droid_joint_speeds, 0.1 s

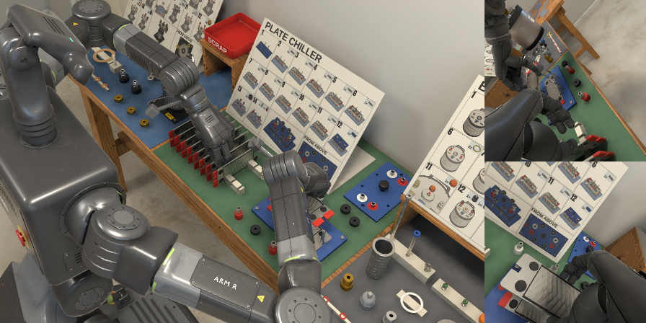R joints 69 59 -67 120 52 -72 58, 480 -215 112, -2 9 -100, 100 7 -1, 55, tips 16 10 124, 24 80 126, 7 80 125, -10 43 56, -22 42 51. L joints 91 37 -92 118 82 -50 -6, 391 2 120, 14 1 -99, -6 100 0, 14, tips 15 -33 125, 24 -61 125, 6 -61 125, -10 -41 66, -21 -39 60. Torso joints 251. Base. Camera -105 -747 1103, 41 53 -75, 79 -61 0

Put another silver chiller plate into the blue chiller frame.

[-0.16, -0.04, -0.12, 0.01, -0.41, -0.08, 0.14, 0.58, 0.000, 0.000, 0.000, 0.000, 0.000, 0.000, 0.000, 0.000, 0.000, 0.000, 0.000, 0.000, 0.000, 0.000, 0.000, -0.16, 0.01, -0.08, -0.02, -0.20, 0.10, 0.00, 0.86, 0.000, 0.000, 0.000, 0.000, 0.000, 0.000, 0.000, 0.000, 0.000, 0.000, 0.000, 0.000, 0.000, 0.000, 0.000, 0.000, 0.000, 0.000, 0.00]
